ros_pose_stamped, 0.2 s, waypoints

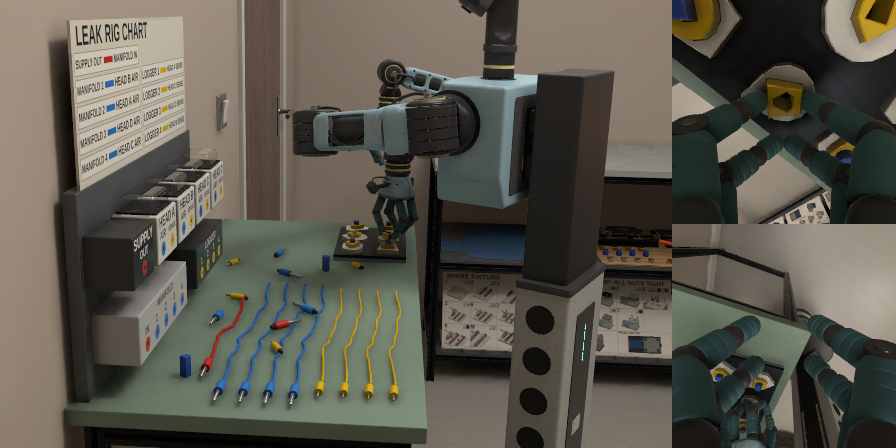R 472 -297 164, 0 0 -100, -65 -76 0, 34, tips 19 -25 131, 19 25 131, -19 25 131, -19 -25 131. L 327 -93 38, 1 1 -100, 97 -26 1, 23, tips 19 20 130, 19 -20 130, -19 -8 127, -19 8 127. Base. Camera -611 1530 542, 54 -80 -25, -82 -57 2
right_pose: {position: {x: 0.4716, y: -0.2975, z: 0.1635}, orientation: {x: 0.938, y: -0.346, z: 0.001, w: 0.000}}
right_gripper: {position: 0.0343}
right_thumb: {thumb_x: 0.0186, thumb_y: -0.0252, thumb_z: 0.1311}
right_index: {index_x: 0.0186, index_y: 0.0253, index_z: 0.1314}
right_middle: {middle_x: -0.0186, middle_y: 0.0248, middle_z: 0.1310}
right_ring: {ring_x: -0.0186, ring_y: -0.0248, ring_z: 0.1311}
left_pose: {position: {x: 0.3273, y: -0.0931, z: 0.0382}, orientation: {x: -0.793, y: -0.609, z: -0.006, w: 0.001}}
left_gripper: {position: 0.0234}
left_thumb: {thumb_x: 0.0186, thumb_y: 0.0200, thumb_z: 0.1301}
left_index: {index_x: 0.0186, index_y: -0.0196, index_z: 0.1304}
left_middle: {middle_x: -0.0186, middle_y: -0.0076, middle_z: 0.1273}
left_ring: {ring_x: -0.0186, ring_y: 0.0077, ring_z: 0.1268}
base: {forward: 0.0000, left: 0.0000, turn_left: 0.000}

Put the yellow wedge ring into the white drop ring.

right_pose: {position: {x: 0.4649, y: -0.2735, z: 0.1621}, orientation: {x: 0.953, y: -0.304, z: 0.000, w: 0.000}}
right_gripper: {position: 0.0341}
right_thumb: {thumb_x: 0.0185, thumb_y: -0.0260, thumb_z: 0.1311}
right_index: {index_x: 0.0186, index_y: 0.0257, index_z: 0.1314}
right_middle: {middle_x: -0.0186, middle_y: 0.0246, middle_z: 0.1309}
right_ring: {ring_x: -0.0186, ring_y: -0.0235, ring_z: 0.1307}
left_pose: {position: {x: 0.3316, y: -0.0811, z: 0.0553}, orientation: {x: -0.789, y: -0.614, z: -0.002, w: 0.003}}
left_gripper: {position: 0.0345}
left_thumb: {thumb_x: 0.0186, thumb_y: 0.0260, thumb_z: 0.1306}
left_index: {index_x: 0.0186, index_y: -0.0254, index_z: 0.1305}
left_middle: {middle_x: -0.0186, middle_y: -0.0197, middle_z: 0.1293}
left_ring: {ring_x: -0.0186, ring_y: 0.0188, ring_z: 0.1288}
base: {forward: 0.0000, left: -0.0001, turn_left: 0.000}
